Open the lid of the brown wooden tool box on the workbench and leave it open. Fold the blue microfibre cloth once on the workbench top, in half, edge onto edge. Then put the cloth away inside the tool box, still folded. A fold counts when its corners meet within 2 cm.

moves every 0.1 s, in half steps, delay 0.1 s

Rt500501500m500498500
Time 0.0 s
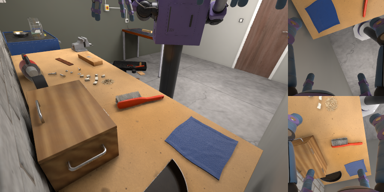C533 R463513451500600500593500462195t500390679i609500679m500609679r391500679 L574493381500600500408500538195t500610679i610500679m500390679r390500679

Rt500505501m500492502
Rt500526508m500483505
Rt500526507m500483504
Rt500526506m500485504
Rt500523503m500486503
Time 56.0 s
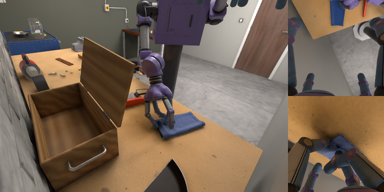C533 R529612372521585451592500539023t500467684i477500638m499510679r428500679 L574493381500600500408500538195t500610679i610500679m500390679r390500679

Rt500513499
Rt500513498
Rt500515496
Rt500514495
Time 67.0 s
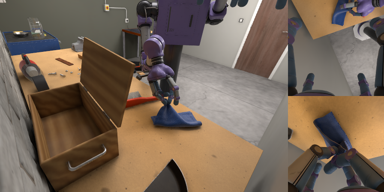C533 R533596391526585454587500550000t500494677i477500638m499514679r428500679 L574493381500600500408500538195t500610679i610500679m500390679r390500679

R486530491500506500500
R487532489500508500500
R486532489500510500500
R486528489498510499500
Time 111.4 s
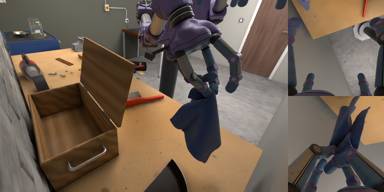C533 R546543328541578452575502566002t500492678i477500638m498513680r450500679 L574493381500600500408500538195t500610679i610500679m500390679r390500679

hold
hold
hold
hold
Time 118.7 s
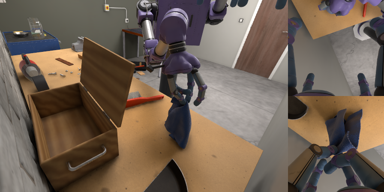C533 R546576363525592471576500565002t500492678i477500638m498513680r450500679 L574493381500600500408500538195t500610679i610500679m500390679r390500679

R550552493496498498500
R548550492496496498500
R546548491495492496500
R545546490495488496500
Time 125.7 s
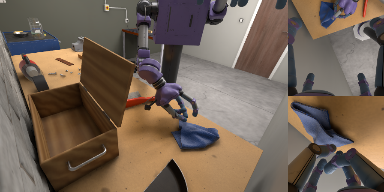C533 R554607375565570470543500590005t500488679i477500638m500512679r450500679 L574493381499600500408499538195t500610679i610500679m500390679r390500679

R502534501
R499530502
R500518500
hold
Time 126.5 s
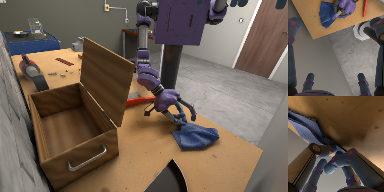C533 R555613376566568469542500591004t500488679i477500638m499512679r450500679 L574493381500600500408500538195t500610679i610500679m500390679r390500679

R524502529
R524502529
R525502532
R525502532
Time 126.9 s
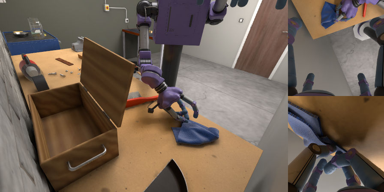C533 R559614382566568469543500590004t500488679i477500638m499511679r450500679 L574493381500600500408499538195t500610679i610500679m500390679r390500679

R523502531
R521500526
R516500519
R510502511
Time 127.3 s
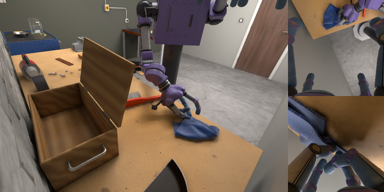C533 R564613388566568468543500590004t500488679i477500638m499511679r450500679 L574493381500600500408499538195t500610679i610500679m500390679r390500679

hold
hold
hold
R500486500
R498470499
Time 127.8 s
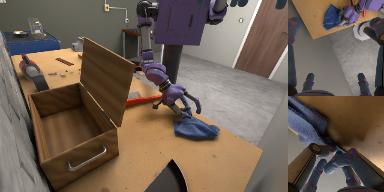C533 R564614389566568469543500590004t500488679i477500638m499511679r450500679 L574493381500600500408500538195t500610679i610500679m500390679r390500679

R493452497501502503500
R482442496504508506500
R468442493506516510500
R455452492509522513500
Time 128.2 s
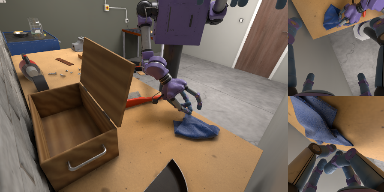C533 R562605388564570468545500589004t500488679i477500638m500512679r450500679 L574493381500600500408499538195t500610679i610500679m500390679r390500679

R450460489511524514500
R452466490509524513500
R464476492506518512500
R476484495505512509500
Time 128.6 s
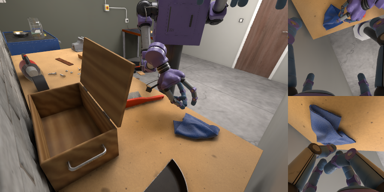C533 R552596386551577463560499580004t500488679i477500638m500512679r450500679 L574493381500600500408499538195t500610679i610500679m500390679r390500679

hold
hold
R500500500
hold
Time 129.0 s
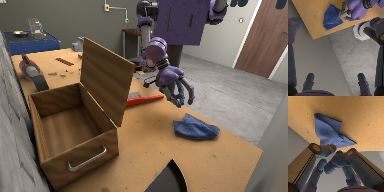C533 R549594386546580461564500577004t500488679i477500638m500512679r450500679 L574493381500600500408500538195t500610679i610500679m500390679r390500679

hold
Rt500491500m500507501
hold
Rt500490500m500507501
Rt500490499m500507500
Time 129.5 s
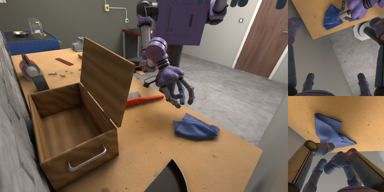C533 R549594385546580461564500577017t500480679i477500638m500517680r450500679 L574493381500600500408500538195t500610679i610500679m500390679r390500679

Rt500490499m500507500
Rt500489500m500507500
Rm500507500
Rm500507500
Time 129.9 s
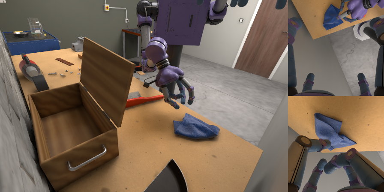C533 R549594385546580461564500577037t500468678i477500638m500524680r450500679 L574493381500600500408500538195t500610679i610500679m500390679r390500679

Rm500507500
Rm500507499
hold
hold
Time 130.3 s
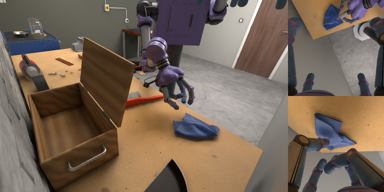C533 R549594385546580461564500577047t500465679i477500638m500532679r450500679 L574493381500600500408500538195t500610679i610500679m500390679r390500679

Rm500502500
Rt500487500m500508500r486500501
Rm500509500
Rm500509500r487500501
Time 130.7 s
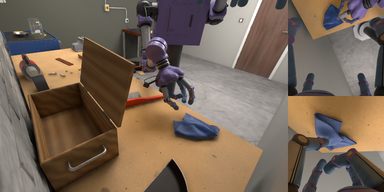C533 R549594385546580461564500577059t500459679i477500638m500537678r444500680 L574493381500600500408500538195t500610679i610500679m500390679r390500679

Rm500508501r488500500
Rr488500499
hold
hold
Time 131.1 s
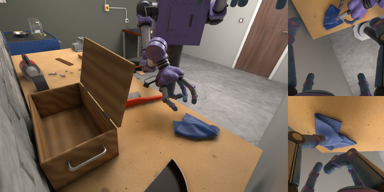C533 R549594385546580461564500577074t500453679i477500638m500546679r429500680 L574493381500600500408500538195t500610679i610500679m500390679r390500679

Rm500501500
hold
hold
R506514496497502496500
R513528491493504492500
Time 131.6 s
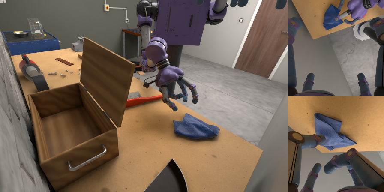C533 R549594385546580461564500577075t500453679i477500638m500547679r426500679 L574493381500600500408500538195t500610679i610500679m500390679r390500679

R519542487488504488500
R522550486485504484500
R519550489487504485500
R512544493491504491500
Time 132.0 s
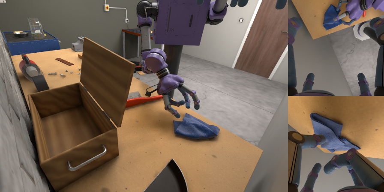C533 R553603383552572455566500575075t500453679i477500638m500547679r426500679 L574493381500600500408500538195t500610679i610500679m500390679r390500679

R507536495494502495500
R505534498
R500532500
R500528500
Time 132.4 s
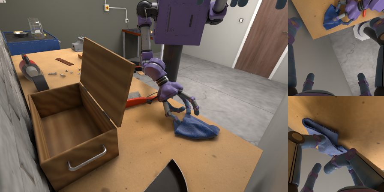C533 R555611381555569452566500575075t500453679i477500638m500547679r426500679 L574493381500600500408500538195t500610679i610500679m500390679r390500679

R500518500
hold
hold
Rt500481500m501511500
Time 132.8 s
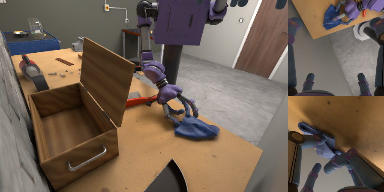C533 R555613381554568451566500575075t500453679i477500638m499547679r426500679 L574493381500600500408500538195t500610679i610500679m500390679r390500679

Rt500475503m501516503
Rt500475502m501516503
Rt500475499m501516502
Rt500476498m501517501
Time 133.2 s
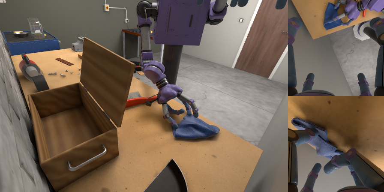C533 R555613381554568451567500575112t500429681i477500638m499561682r426500679 L574493381500600500408500538195t500610679i610500679m500390679r390500679

Rt500481498m501517500
Rt500488500m501517500
Rt500493500m502516499
Rm502515498
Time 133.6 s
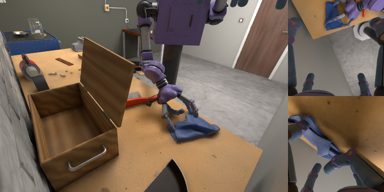C533 R555613381554568451567500575153t500406679i477500638m498579682r426500679 L574493381500600500408500538195t500610679i610500679m500390679r390500679

Rm502513497
hold
hold
hold
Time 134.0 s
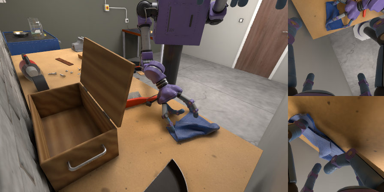C533 R555613381554568451567500575168t500404679i477500638m499592679r426500679 L574493381500600500408500538195t500610679i610500679m500390679r390500679

Rt500493500m501507500
hold
Rt500493500m501506500
Rt500493499m500505500
hold
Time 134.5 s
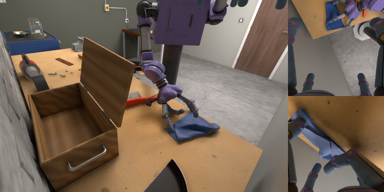C533 R555613381554568451567501575180t500399680i477500638m500599679r426500679 L574493381500600500408500538195t500610679i610500679m500390679r390500679

hold
hold
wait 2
R489500499502504501500
R478500496504508502500
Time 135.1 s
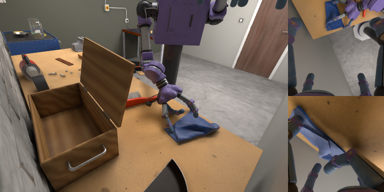C533 R555614381554568451567501575188t500394679i477500638m499602679r426500679 L574493381500600500408500538195t500610679i610500679m500390679r390500679

R465500494504510502500
R459500494505512503500
R454502494505512503500
R454502494505512504500
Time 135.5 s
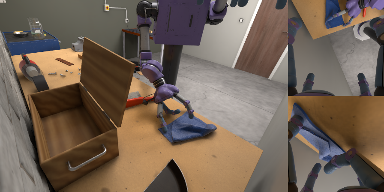C533 R548613380550570449571500570189t500394679i477500638m499602679r426500679 L574493381500600500408499538195t500610679i610500679m500390679r390500679

R454500494506514505500
R459498494506514505500
R471482495506508505500
R487462496508504506500
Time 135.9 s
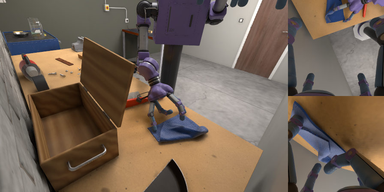C533 R539613379542574447578500563189t500394679i477500638m499602679r426500679 L574493381499600500408499538195t500610679i610500679m500390679r390500679

R499448493510502507500
R505442489512500508500
R510442485514498509500
R509444482513498511500
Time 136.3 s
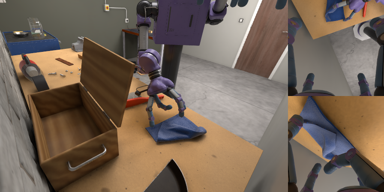C533 R537604378538579451579500561189t500393679i477500638m499602679r426500679 L574493381500600500408500538195t500610679i610500679m500390679r390500679

R507454486512500508500
R504468491508500506500
R503484495
hold
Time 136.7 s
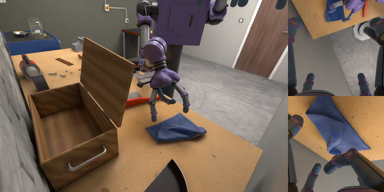C533 R538595375533585458579500562189t500393679i477500638m499602679r426500679 L574493381500600500408500538195t500610679i610500679m500390679r390500679

hold
hold
Rt500520504m501488503r507500500
Rt500530506m501483504
Rt500523505m500483503
